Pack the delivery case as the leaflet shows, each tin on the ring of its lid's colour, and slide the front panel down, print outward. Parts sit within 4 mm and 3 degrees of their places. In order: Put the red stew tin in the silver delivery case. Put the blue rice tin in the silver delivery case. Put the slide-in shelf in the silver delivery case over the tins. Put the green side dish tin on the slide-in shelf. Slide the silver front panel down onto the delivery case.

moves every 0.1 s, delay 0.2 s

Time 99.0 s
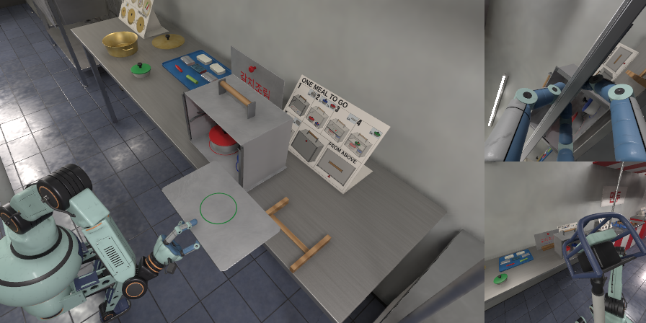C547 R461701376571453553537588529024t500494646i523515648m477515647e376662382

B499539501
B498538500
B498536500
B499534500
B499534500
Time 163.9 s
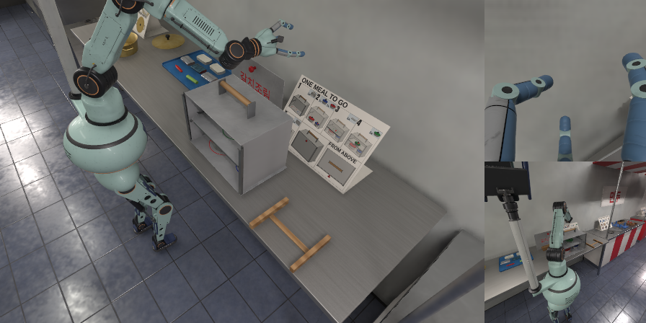C547 R542621518580500560501600499099t500473647i573542646m447530647e417579497

hold
hold
hold
hold
R499500503498499499500t500494500i488493501m509495500
R497501506496497498500
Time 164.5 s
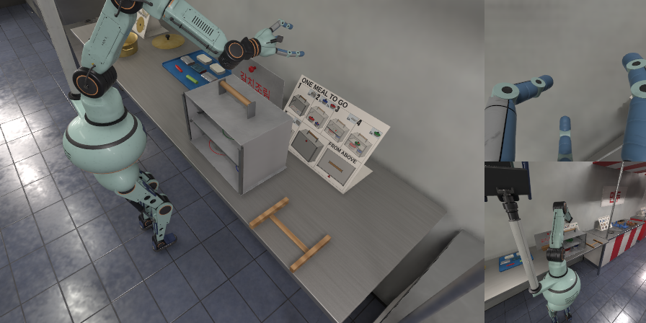C547 R542621518580500560501600499099t500473647i573542646m447530647e417579497

R496502509494495497500i490494501m509495500
R495503510493493497500i491494500m510495500
R493504514491491496500i490494500m510494500
R491505516489489494500i491495500m510494500
R492506516488489493500i491495500m510494500
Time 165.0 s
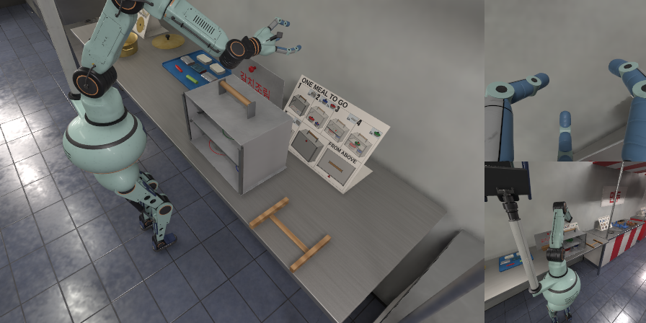C547 R539622524573504568507599487079t500467647i556532647m461523647e418580497

R493506515488489494500i490495500m505497500
R493506516488488494500i490495500m505497500
R493505516488488493500i490495500
R493505515489489493500i490494500
R494506514489489494500i490494500
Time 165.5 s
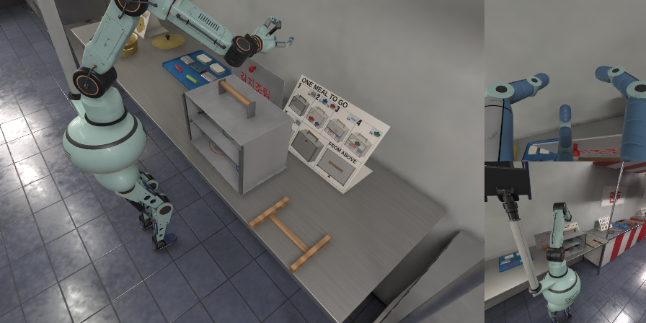C547 R535626533558512580524592468061t500467647i542525647m470517647e420582497

R494507514489488494500i490494500
R494507514489488493500t500504499i497498499m505497498
R494506514489489493500t500499500i495497500m500500499
R494506513489488493500t500499500i497498500
R494507512489488493500
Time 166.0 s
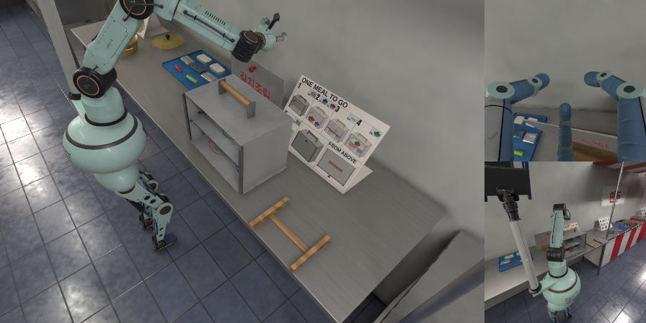C547 R531629541543523587543580457049t500469646i531518647m474515646e423584498

R495507512490488493500
R495506512490488493500
R496506511490488493500
R496507511490488492500
R495507511490488492500
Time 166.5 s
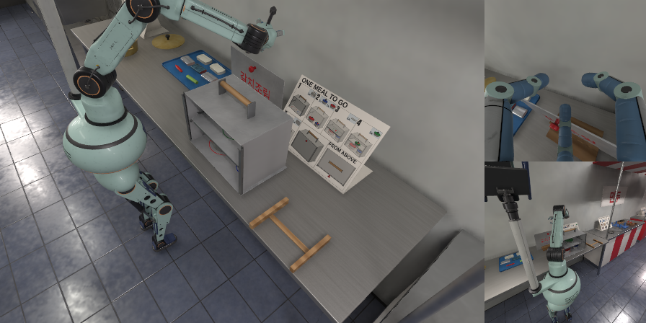C547 R528633547527536589563564455050t500467647i528517647m472516646e428587500

R495507510490488493500
R497507509490488493500
R497507509490488493500
R496508508490488493500
R495507508490488493500
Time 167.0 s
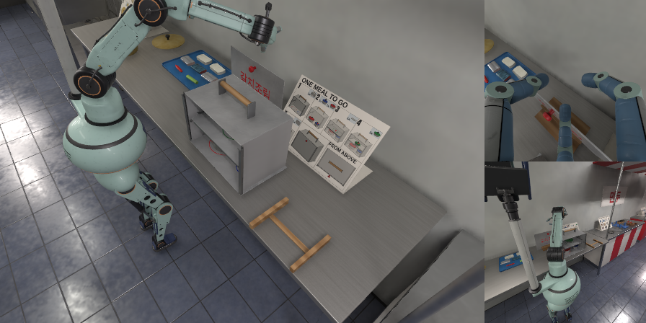C547 R525638552513550585580545461050t500467647i528517647m471516646e431591503

R496507508490488493500
R496507507490488493500
R497508507491488493500
R497508507491487493500
R497508507490487493500
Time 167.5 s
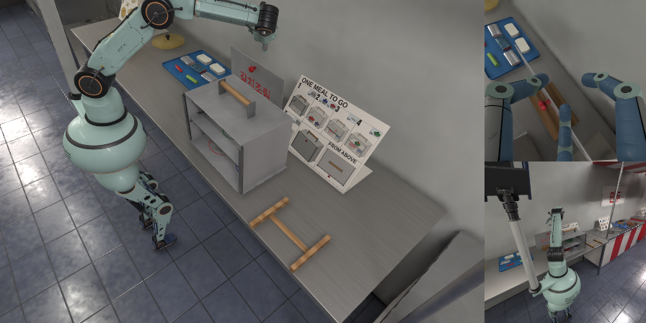C547 R522643557501566575594526476050t500467647i528517647m471516646e435595507

R496507506490488494500
R496507505490488494500
R497507505490487493500
R497507505490487493500
R497508504490487494500
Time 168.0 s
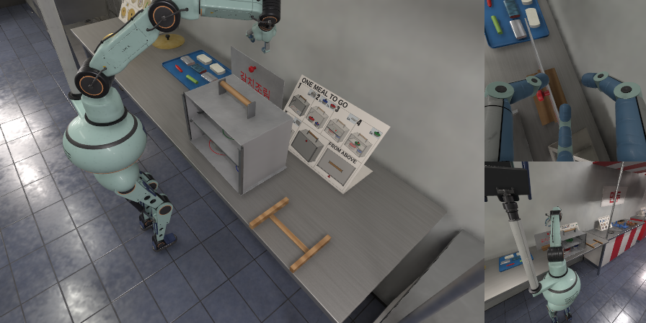C547 R521647559494578563599512494050t500467647i528517647m471516646e438600512

R497508504490488494500
R497508503490488494500
R497508503489487494500
R498508503489487494500
R497508503489487494500
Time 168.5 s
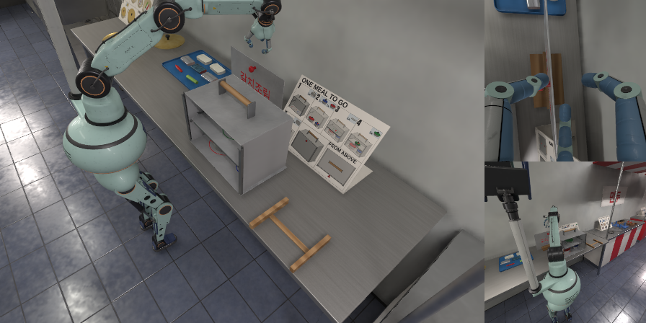C547 R519651560491589545599502516050t500467647i528517647m471516646e439603517

R497507503489488494500
R497507502489488494500
R497508502489488495500
R497508501489487495500
R498509501489488495500
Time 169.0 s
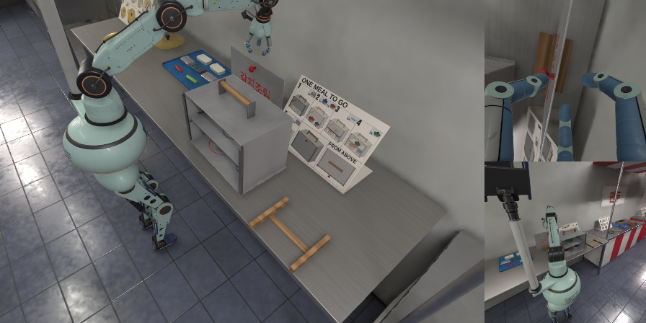C547 R517656561493597524592497539050t500467647i528517647m471516646e438604524

R497508501489488495500
R497507501490490495500
R498506500491492496500
R499505500493494497500
R500504500495495498500
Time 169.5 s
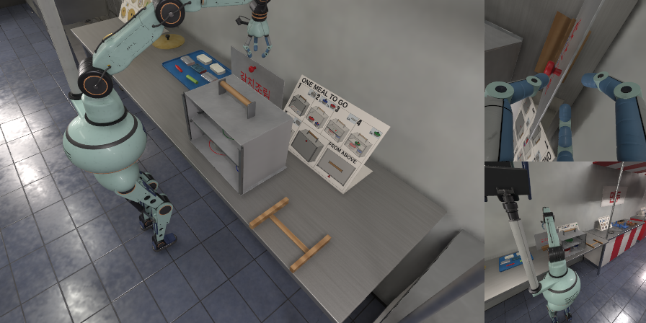C547 R516660561499600504582499558050t500467647i528517647m471516646e435602529

R500502500
hold
hold
Rt500507503
hold
Rt500507503
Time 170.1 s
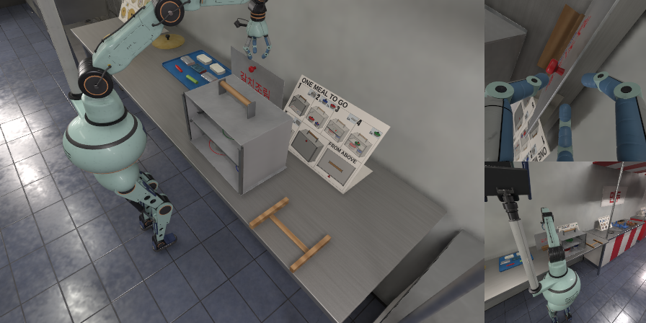C547 R516661561500600500579500561049t500468647i528517647m471516646e435602530

Rt500512499
Rt500514498
Rt500514497
Rt500508498
hold
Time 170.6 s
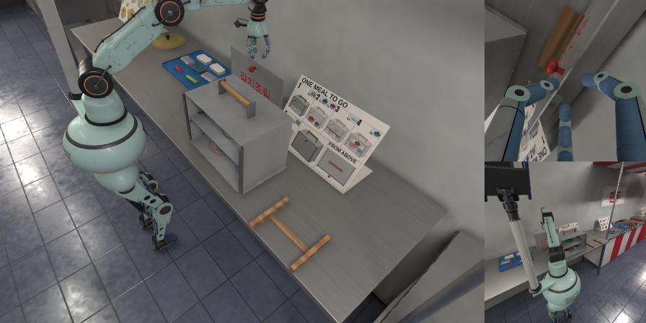C547 R516661561500600500579500561037t500487648i528517647m471516646e435602530

hold
R499502499
R499504499
R499506498500501500500
R499508498
R499509498500501500500
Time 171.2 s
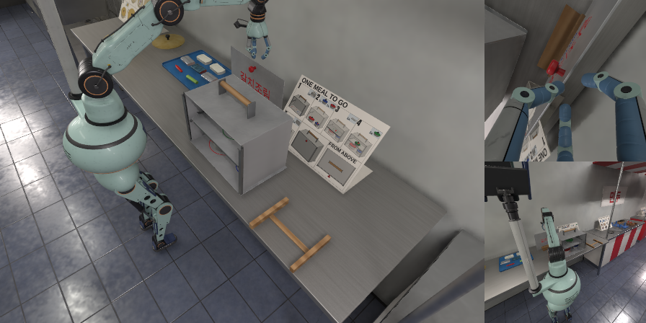C547 R516662560500600500579500561034t500490647i528517647m471516646e434602530

R499509498
R500508499
R500508500
R500508501
R500506501
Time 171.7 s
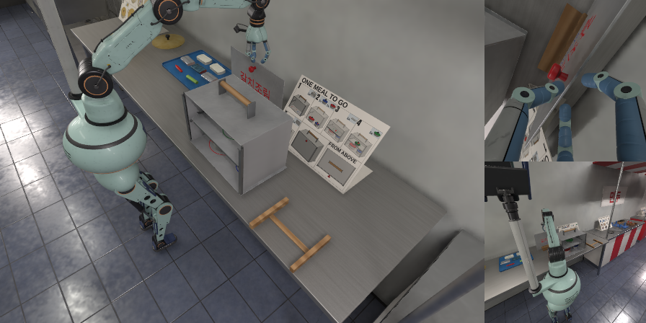C547 R516667559500600500580500560034t500490647i528517647m471516646e434601530

R500506500
R500506499
R500505499
R500503500
hold
